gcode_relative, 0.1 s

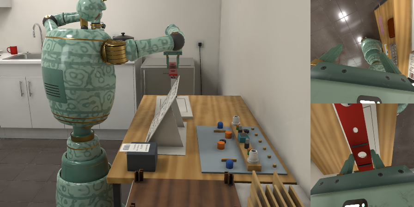R 567 -194 265, 0 0 -100, -61 80 0, 48. L 394 295 369, 0 0 -100, 0 -100 0, 110. Base. Camera -999 -1362 609, 73 62 -28, 64 -77 -2

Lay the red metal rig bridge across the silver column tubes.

T1 G91 G1 X0.4 Y0.1 Z-2.5 A0.0 B0.0 C0.0 S37.5
